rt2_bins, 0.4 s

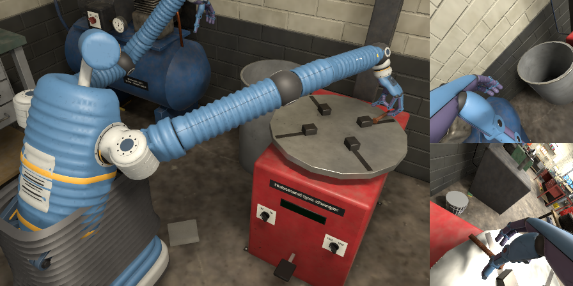R 941 -830 732, 4 11 -99, -23 -97 -11, 58, tips 15 0 143, 24 74 142, 6 74 142, -8 31 70. L 901 22 923, 0 0 -100, -100 0 0, 116, tips 15 27 139, 23 -111 142, 6 -111 142, -11 -112 137. Camera -512 -952 1584, 66 43 -62, 54 -84 -1

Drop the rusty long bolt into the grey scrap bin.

0 128 126 121 130 130 126 167 128 134 129 128 126 128 128 127 128 128 128 128 128 128 128 128 128 128 0 128 128 128 128 128 128 128 128 128 128 128 128
